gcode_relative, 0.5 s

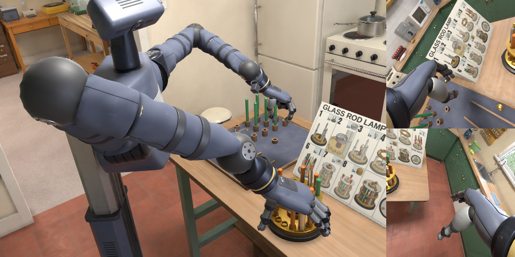R 413 -372 340, 0 0 -100, 100 0 0, 96, tips 15 -12 123, 21 106 124, 4 106 125, -13 107 122, -28 104 102. L 510 267 232, 3 0 -100, -99 11 -3, 32, tips 15 -23 124, 23 -70 125, 6 -70 125, -10 -40 66, -21 -39 59. Base. Camera 287 -917 892, -8 87 -49, 99 3 -11

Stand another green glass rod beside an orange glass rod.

T2 G91 G1 X-20.1 Y100.4 Z-9.6 A-0.3 B0.6 C6.5 S31.9
